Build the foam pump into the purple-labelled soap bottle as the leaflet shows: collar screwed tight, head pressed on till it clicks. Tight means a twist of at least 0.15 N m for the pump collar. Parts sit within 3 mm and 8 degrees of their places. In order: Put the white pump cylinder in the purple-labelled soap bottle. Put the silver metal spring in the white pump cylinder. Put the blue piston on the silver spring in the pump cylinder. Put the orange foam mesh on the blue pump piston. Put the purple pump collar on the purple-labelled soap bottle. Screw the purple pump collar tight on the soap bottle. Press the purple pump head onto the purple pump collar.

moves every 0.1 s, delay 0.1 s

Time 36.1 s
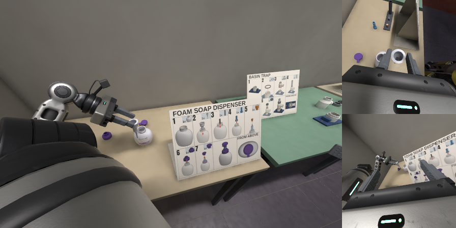C539 R559537268435507576571541557110e585594188 L462578331575564515520500402040e403581263 E543540

L501500525
L502501524
L501504521
L501506516
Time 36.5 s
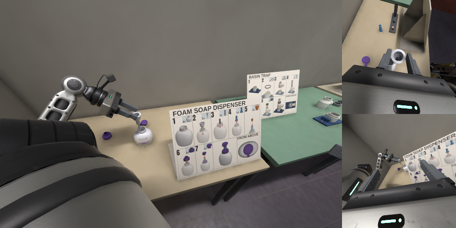C539 R559537268435507576571541557110e585594188 L462578341575564515520500402040e402578273 E543540

L501507508
L500507502
L500508500
L500508500
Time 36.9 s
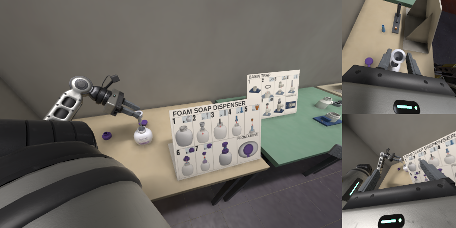C539 R559537268435507576571541557110e585594188 L462581346575564516520500402040e402578275 E543540

L500509500
L500510500
L500511500
L500511500
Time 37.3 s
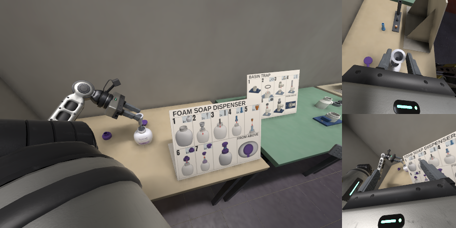C539 R559537268435507576571541557110e585594188 L462585346575564516520500402040e403579274 E543540

L500511500
L500511500
L500512500
L500512500
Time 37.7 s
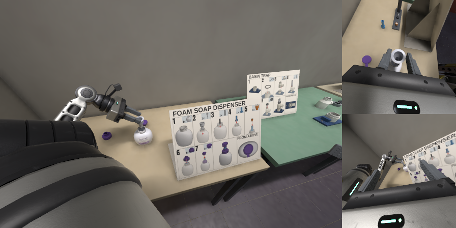C539 R559537268435507576571541557110e585594188 L462590346575564516520500402040e403581272 E543540

L500511500
L500511500
L500512500
L500512500
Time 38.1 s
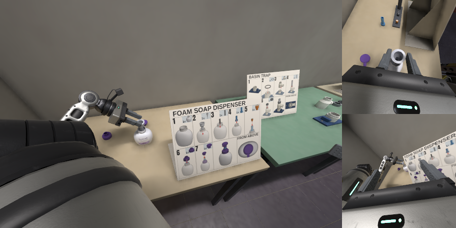C539 R559537268435507576571541557110e585594188 L462595346575564516520500402040e404582271 E543540

L500511500
L500511500
L500511500
L500511500
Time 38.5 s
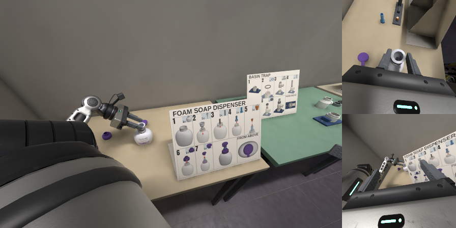C539 R559537268435507576571541557110e585594188 L462600346575564516520500402040e406584269 E543540

L500509500
L499506500
L499503500
hold
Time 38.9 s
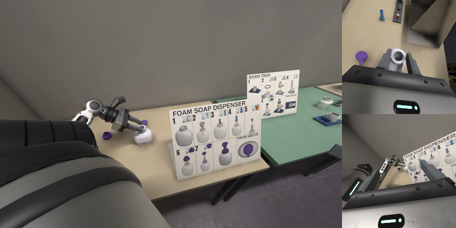C539 R559537268435507576571541557110e585594188 L462604346575564516520500402040e406584268 E543540

hold
L500500500500501500518
hold
L500500500500500500500
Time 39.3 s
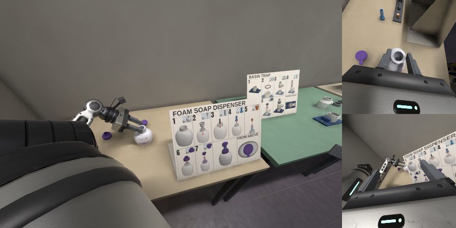C539 R559537268435507576571541557110e585594188 L462604346575564515520500402054e406584268 E543540

hold
L500499500
L496491499
L494483499
L498480501
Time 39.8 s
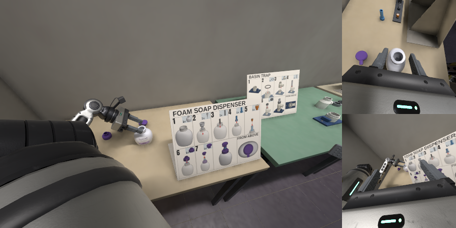C539 R559537268435507576571541557110e585594188 L462602346575564515520500402058e406584268 E543540

L507482504500501500500
L524491509500503501500
L540500514500503501494
L549507518500503501500
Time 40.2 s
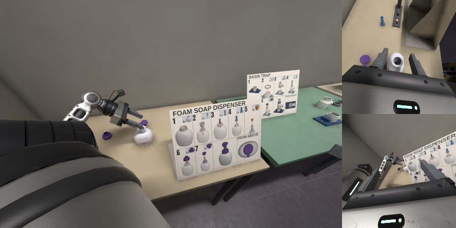C539 R559537268435507576571541557110e585594188 L465596348575565514518500402058e405582274 E543540

L553510519500503500491
L555510519500502501500
L556509519500502501492
L556508519
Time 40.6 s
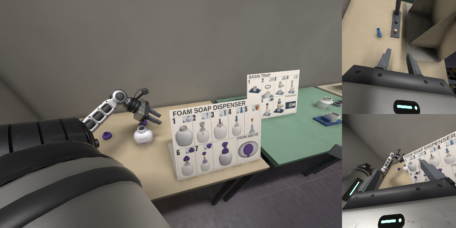C539 R559537268435507576571541557110e585594188 L488599355575566510514500401042e410582290 E543540

L556508519500501501500
L555508518
L555509517500500501500
L550512514
